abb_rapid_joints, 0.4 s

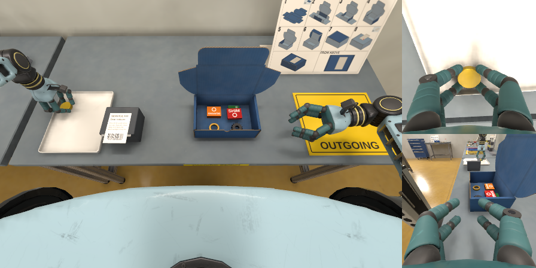R joints -14 54 8 90 125 -92 -8, 357 -301 940, 0 94 -34, 100 0 0, 32, tips 19 -24 131, 19 24 131, -19 24 131, -19 -24 131. L joints 72 59 -97 46 99 -67 -18, 494 550 838, 0 0 -100, -100 8 0, 21, tips 19 19 130, 19 -18 130, -19 -19 130, -19 20 131. Torso joints 741. Base. Head 0 66. Camera 112 0 1418, 41 0 -91, 0 -100 0
T_ROB_R: MoveAbsJ [-13.9,54.2,8.0,90.1,124.5,-92.0,-8.3], vmax, fine, tool0;
T_ROB_R: g_MoveTo 31.5;
T_ROB_R: Set_thumb [18.8,-23.9,131.3];
T_ROB_R: Set_index [18.6,23.9,131.3];
T_ROB_R: Set_middle [-18.6,23.6,130.8];
T_ROB_R: Set_ring [-18.6,-24.0,131.3];
T_ROB_L: MoveAbsJ [71.7,58.8,-97.2,46.4,99.0,-66.9,-18.5], vmax, fine, tool0;
T_ROB_L: g_MoveTo 21.1;
T_ROB_L: Set_thumb [18.7,18.9,129.7];
T_ROB_L: Set_index [18.6,-18.3,130.0];
T_ROB_L: Set_middle [-18.6,-19.2,130.4];
T_ROB_L: Set_ring [-18.6,19.7,130.6];
Set_torso [741.1];
Set_base [0.0,0.0,0.0];
Set_head [0.0,66.0];

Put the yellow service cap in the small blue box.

T_ROB_R: MoveAbsJ [-13.7,53.9,7.6,89.6,124.3,-92.0,-8.9], vmax, fine, tool0;
T_ROB_R: g_MoveTo 31.3;
T_ROB_R: Set_index [18.6,23.7,131.2];
T_ROB_R: Set_middle [-18.6,23.7,130.8];
T_ROB_R: Set_ring [-18.6,-23.5,131.3];
T_ROB_L: MoveAbsJ [82.1,69.5,-98.6,71.9,91.6,-73.1,-13.2], vmax, fine, tool0;
T_ROB_L: g_MoveTo 5.4;
T_ROB_L: Set_thumb [18.5,10.3,126.9];
T_ROB_L: Set_index [18.6,-2.8,123.8];
T_ROB_L: Set_middle [-18.6,-2.5,123.9];
T_ROB_L: Set_ring [-18.6,1.7,123.9];
Set_torso [745.1];
Set_base [-0.2,-0.1,0.0];
